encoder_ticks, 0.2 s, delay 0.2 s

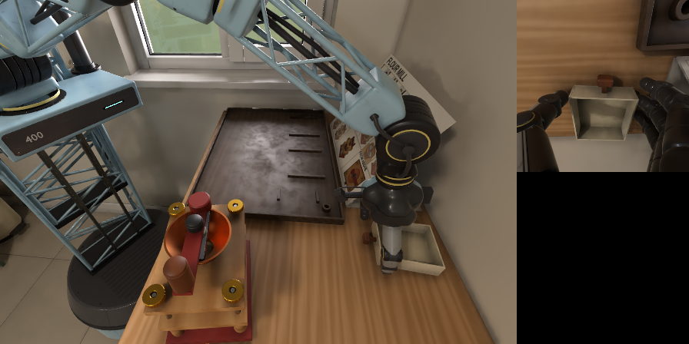R joints -13 64 8 61 -6 46 -94, 937 270 884, 15 8 -98, -40 92 2, 109, tips 0 -68 176, 30 65 178, 0 65 178, -30 66 178. Torso joints 555. Camera 912 -141 1364, -46 60 -66, 81 59 -3
1904,2771,2136,2741,1974,2574,980,109,0,-68,176,30,65,178,0,65,178,-30,66,178,555

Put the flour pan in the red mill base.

1904,2771,2136,2741,1974,2574,980,88,0,-56,177,30,54,178,0,54,178,-30,55,178,555
